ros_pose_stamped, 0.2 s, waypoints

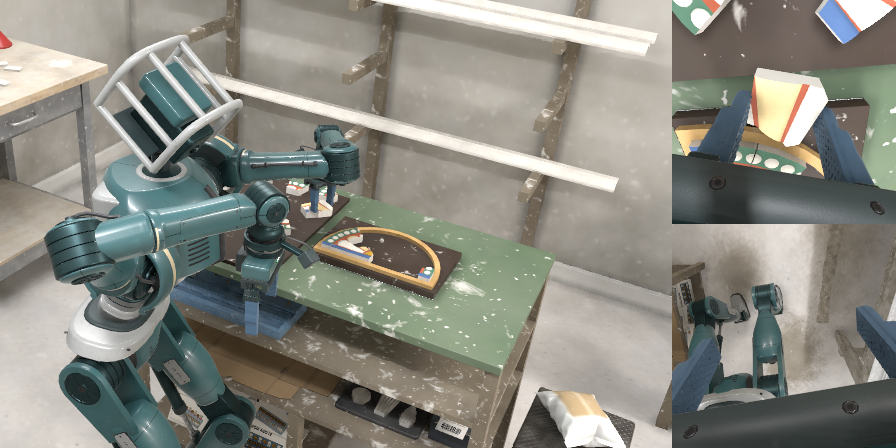R 322 -264 1137, 0 0 -100, 0 -100 0, 110. L 268 547 913, 0 0 -100, 53 85 0, 52. Base. Camera 609 -1355 1965, -13 86 -50, 98 20 8
right_pose: {position: {x: 0.3216, y: -0.2645, z: 1.1369}, orientation: {x: 1.000, y: 0.000, z: 0.000, w: 0.000}}
right_gripper: {position: 0.1100}
left_pose: {position: {x: 0.2676, y: 0.5475, z: 0.9130}, orientation: {x: -0.275, y: -0.961, z: -0.002, w: 0.002}}
left_gripper: {position: 0.0516}
base: {forward: 0.0000, left: 0.0000, turn_left: 0.000}

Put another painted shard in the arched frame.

right_pose: {position: {x: 0.3214, y: -0.2645, z: 1.1370}, orientation: {x: 1.000, y: 0.000, z: 0.000, w: -0.001}}
left_pose: {position: {x: 0.3244, y: 0.5185, z: 0.9150}, orientation: {x: -0.334, y: -0.943, z: 0.001, w: -0.001}}
left_gripper: {position: 0.0416}
base: {forward: 0.0001, left: -0.0001, turn_left: 0.000}
